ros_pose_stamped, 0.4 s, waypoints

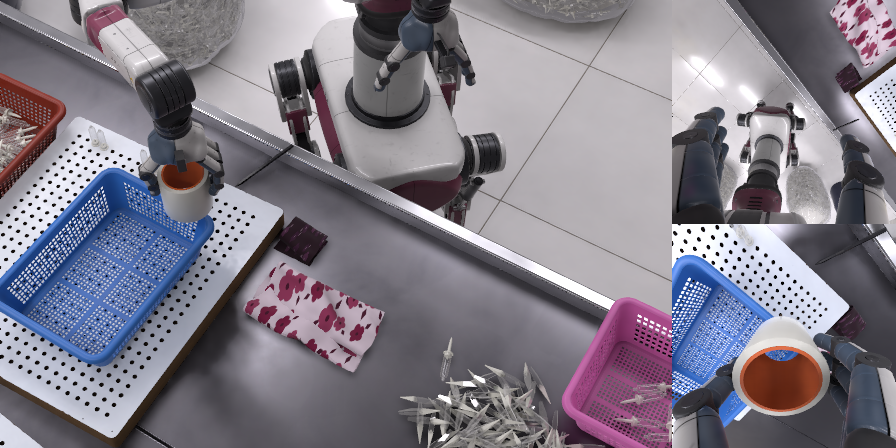R 494 -489 214, 0 1 -100, 0 100 1, 81, tips 0 -53 145, 23 41 147, 0 46 147, -23 41 147. L 455 -69 331, 0 0 -100, 0 -100 0, 126, tips 0 76 145, 23 -74 147, 0 -74 147, -23 -74 147. Camera 1616 -485 1647, -56 13 -82, 23 97 0
right_pose: {position: {x: 0.4939, y: -0.4891, z: 0.2137}, orientation: {x: 0.000, y: -1.000, z: -0.007, w: 0.001}}
right_gripper: {position: 0.0809}
right_thumb: {thumb_x: 0.0000, thumb_y: -0.0529, thumb_z: 0.1446}
right_index: {index_x: 0.0230, index_y: 0.0415, index_z: 0.1467}
right_middle: {middle_x: 0.0000, middle_y: 0.0457, middle_z: 0.1468}
right_ring: {ring_x: -0.0230, ring_y: 0.0413, ring_z: 0.1466}
left_pose: {position: {x: 0.4554, y: -0.0685, z: 0.3309}, orientation: {x: 1.000, y: 0.000, z: 0.001, w: 0.000}}
left_gripper: {position: 0.1261}
left_thumb: {thumb_x: 0.0000, thumb_y: 0.0757, thumb_z: 0.1449}
left_index: {index_x: 0.0230, index_y: -0.0741, index_z: 0.1465}
left_middle: {middle_x: 0.0000, middle_y: -0.0741, middle_z: 0.1465}
left_ring: {ring_x: -0.0230, ring_y: -0.0741, ring_z: 0.1465}

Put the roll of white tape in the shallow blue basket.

right_pose: {position: {x: 0.5200, y: -0.5984, z: 0.2030}, orientation: {x: -0.001, y: -1.000, z: -0.001, w: -0.001}}
right_gripper: {position: 0.0656}
right_thumb: {thumb_x: 0.0000, thumb_y: -0.0504, thumb_z: 0.1447}
right_index: {index_x: 0.0230, index_y: 0.0408, index_z: 0.1467}
right_middle: {middle_x: 0.0000, middle_y: 0.0410, middle_z: 0.1468}
right_ring: {ring_x: -0.0230, ring_y: 0.0407, ring_z: 0.1466}
left_pose: {position: {x: 0.4553, y: -0.0683, z: 0.3309}, orientation: {x: 1.000, y: 0.000, z: 0.000, w: 0.000}}
